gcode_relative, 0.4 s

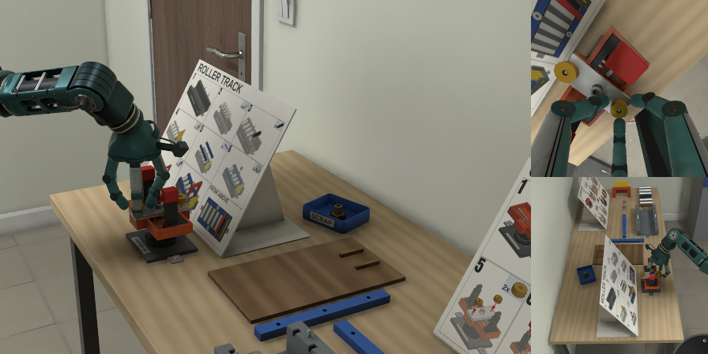R 224 -364 93, -1 0 -100, -97 24 1, 36, tips 0 -26 152, 23 13 152, -23 13 152. Base. Camera -615 -1254 646, 75 54 -38, 59 -81 1

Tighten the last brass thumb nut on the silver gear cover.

G91 G1 X0.4 Y0.8 Z4.0 A0.0 B0.0 C0.0 S38.0
M100 (thumb) 0.0 -1.2 0.0
